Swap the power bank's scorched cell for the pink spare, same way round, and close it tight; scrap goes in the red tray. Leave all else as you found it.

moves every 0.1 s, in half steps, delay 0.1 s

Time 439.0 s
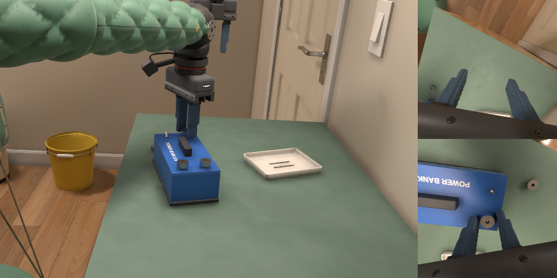C522 R493583471500600503439498579029e428515361 L503553537500600496596501529060e445518649

R498496501500502500494
hold
R497496503499500498494
hold
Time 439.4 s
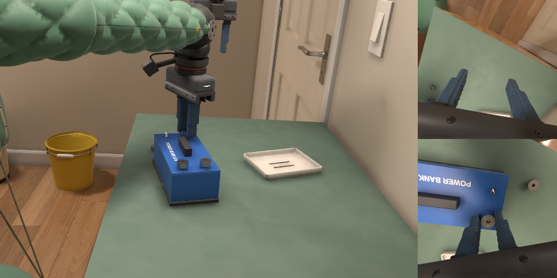C522 R494583470500600503439498579023e428515361 L503553537500600496596501529060e445518649

R499498502500500500494
hold
R499496502500500500494
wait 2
R499498502500522500500e502474514
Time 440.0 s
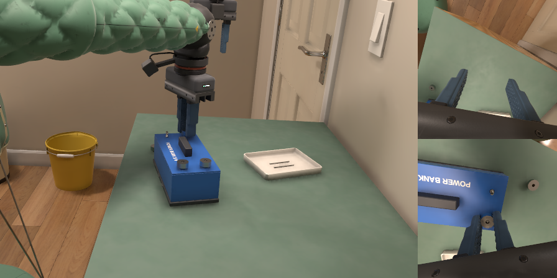C522 R493583470501600503438498579019e428515361 L503553537500600496596501529060e445518649

R499496502500548500500e498460517
R498496501500576500500
R498496501500594500500
R498496501500606500500
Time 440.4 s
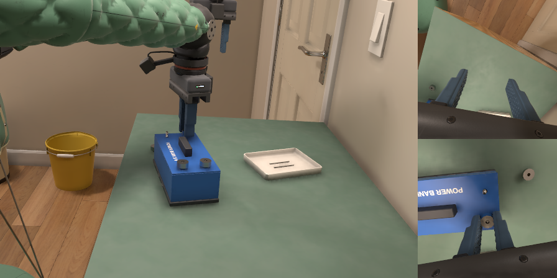C522 R494583470502600503477498597019e425507363 L503553537500600496596501529060e445517649

R498496501500606500500e502476516
R498496501500608500500e505478517
R498496501498606501500e503476520
R498496501498604501500e503474520
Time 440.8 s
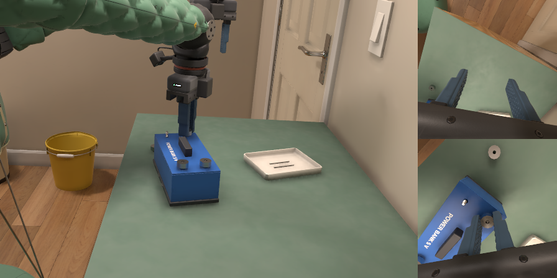C522 R495583469503600501544498590019e424503365 L503553537500600496596501529060e445517649

R498498501498600501500e506482515
R498498499498600501500e508486514
R498498499500604500500e505480517
R498496499498606501500e502472524
